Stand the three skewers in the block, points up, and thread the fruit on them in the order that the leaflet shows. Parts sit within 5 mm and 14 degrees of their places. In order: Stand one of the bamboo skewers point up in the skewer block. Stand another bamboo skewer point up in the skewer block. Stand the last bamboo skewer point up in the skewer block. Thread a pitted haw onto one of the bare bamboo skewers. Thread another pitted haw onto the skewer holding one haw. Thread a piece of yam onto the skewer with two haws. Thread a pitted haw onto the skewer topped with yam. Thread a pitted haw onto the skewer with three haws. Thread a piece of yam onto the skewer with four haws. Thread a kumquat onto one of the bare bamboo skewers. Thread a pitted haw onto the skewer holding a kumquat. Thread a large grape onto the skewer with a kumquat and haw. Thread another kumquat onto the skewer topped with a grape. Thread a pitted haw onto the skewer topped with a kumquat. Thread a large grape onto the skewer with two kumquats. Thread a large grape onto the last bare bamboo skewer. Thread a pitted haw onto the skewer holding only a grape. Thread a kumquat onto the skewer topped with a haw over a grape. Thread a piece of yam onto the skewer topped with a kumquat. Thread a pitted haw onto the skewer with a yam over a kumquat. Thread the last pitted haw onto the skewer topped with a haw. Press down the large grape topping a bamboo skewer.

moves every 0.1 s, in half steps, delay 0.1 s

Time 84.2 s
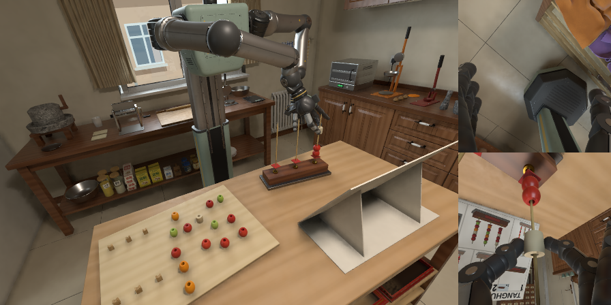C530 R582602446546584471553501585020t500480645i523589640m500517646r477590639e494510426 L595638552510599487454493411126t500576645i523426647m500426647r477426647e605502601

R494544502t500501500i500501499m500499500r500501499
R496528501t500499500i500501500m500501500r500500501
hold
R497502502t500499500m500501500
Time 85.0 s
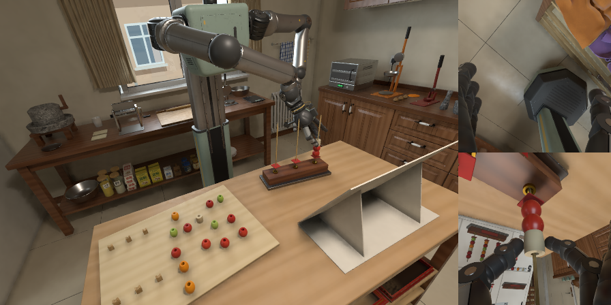C530 R582610446546584471553500585026t500477645i523589640m500521647r477589640e494514427 L595638552510599487454493411126t500576645i523426647m500426647r477426647e605502601

R489496508t500496500i500510492r500509493
R479496521r500508493e504494502
R464498542i500507494r500506495
R448502557t500499500i500507494m500501500
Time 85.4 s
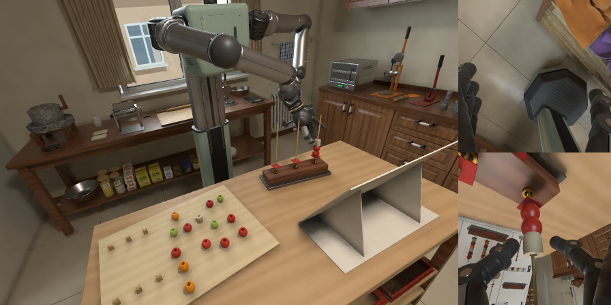C530 R578609451546584471553500585036t500472645i523596635m500526647r477600632e494514427 L595638552510599487454493411126t500576645i523426647m500426647r477426647e605502601

R426506551t500498500i500507494m500502500r500503498
R412508529500498500500m500502500
R401510505500496500500e458500464
R397512483500494500500i500503497r500501499e442492454
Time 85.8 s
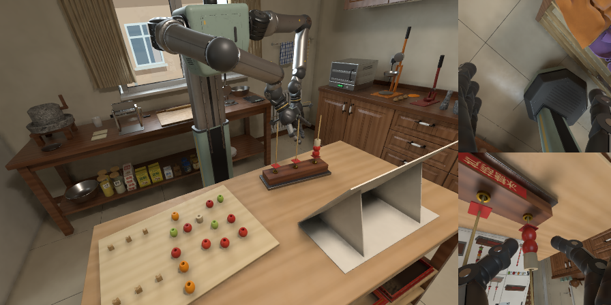C530 R563611458547584472551500586039t500471645i523600631m500528647r477601630e487516422 L595638552510599487454493411126t500576645i523426647m500426647r477426647e605502601

R398510465500494500500e427486447
R401510452500494500500r500502498e417480447
R406510446500494500500i500503497e411472449
R410510441500494500500e388486452
